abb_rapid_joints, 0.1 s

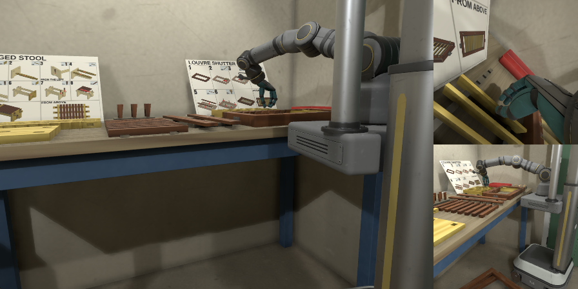R joints -11 64 31 42 -64 91 113, 615 105 851, 4 -2 -100, 21 -98 3, 12, tips 12 27 105, 17 51 105, 4 52 105. Torso joints 455. Base. Camera -605 500 893, 98 -13 -17, -14 -99 -2
MoveAbsJ [-10.6,63.7,30.5,42.3,-64.2,91.4,112.9], vmax, fine, tool0;
g_MoveTo 11.6;
Set_thumb [12.4,27.5,104.6];
Set_index [17.4,51.4,105.4];
Set_middle [3.9,51.9,105.3];
Set_torso [454.7];
Set_base [0.0,0.0,0.0];

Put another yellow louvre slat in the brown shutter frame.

MoveAbsJ [-10.2,64.1,30.1,44.1,-64.2,89.6,114.5], vmax, fine, tool0;
g_MoveTo 11.8;
Set_thumb [12.5,27.7,104.6];
Set_middle [3.9,51.8,105.2];
